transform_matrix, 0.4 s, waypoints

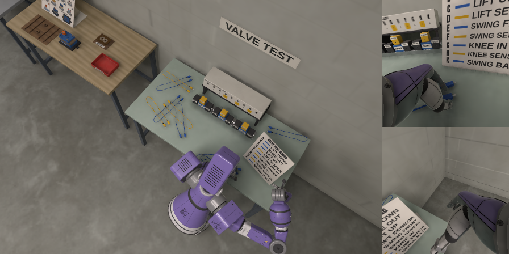R 418 -279 383, 27 46 -84, 39 -85 -34, 71, tips 16 -12 123, 15 105 124, 6 44 75, -10 40 66. L 387 13 24, 25 -36 -90, -82 -58 0, 14, tips 15 -26 124, 15 -67 125, 6 -44 75, -10 -40 66. Base. Camera -297 -197 2198, 27 30 -91, 78 -63 2
right matrix: 0.879 0.394 0.270 0.418 0.241 -0.854 0.462 -0.279 0.413 -0.341 -0.845 0.383; gripper: 0.071; thumb: 0.016 -0.012 0.123; index: 0.015 0.105 0.124; middle: 0.006 0.044 0.075; ring: -0.010 0.040 0.066
left matrix: 0.517 -0.818 0.253 0.387 -0.735 -0.575 -0.358 0.013 0.438 0.000 -0.899 0.024; gripper: 0.014; thumb: 0.015 -0.026 0.124; index: 0.015 -0.067 0.125; middle: 0.006 -0.044 0.075; ring: -0.010 -0.040 0.066
base: 0.000 0.000 0.000

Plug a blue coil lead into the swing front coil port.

right index: 0.015 0.106 0.124; middle: 0.006 0.044 0.074; ring: -0.010 0.041 0.066
left matrix: 0.516 -0.819 0.251 0.388 -0.736 -0.574 -0.360 0.013 0.439 0.001 -0.899 0.019; middle: 0.006 -0.044 0.074
